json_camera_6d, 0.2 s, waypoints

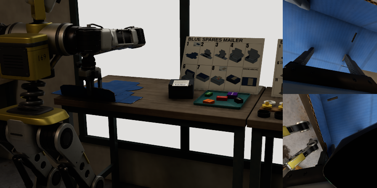R -253 -8 1941, 3 96 27, 49 -25 83, 12. L -268 -20 2075, 3 96 26, -91 -8 41, 100. Base. Camera 541, -3 -96 -27
{"right": {"position": [-0.253, -0.008, 1.941], "rotation": [-0.870, -0.102, 0.483, 0.492, -0.248, 0.834], "gripper": 0.012}, "left": {"position": [-0.268, -0.020, 2.075], "rotation": [-0.422, 0.250, -0.871, -0.906, -0.085, 0.415], "gripper": 0.100}, "base": [0.000, 0.000, 0.000]}

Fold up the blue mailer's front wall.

{"right": {"position": [-0.251, -0.007, 1.943], "rotation": [-0.866, -0.109, 0.487, 0.498, -0.256, 0.828], "gripper": 0.000}, "left": {"position": [-0.270, -0.014, 2.075], "rotation": [-0.424, 0.238, -0.874, -0.905, -0.086, 0.416], "gripper": 0.100}, "base": [0.000, 0.000, 0.000]}
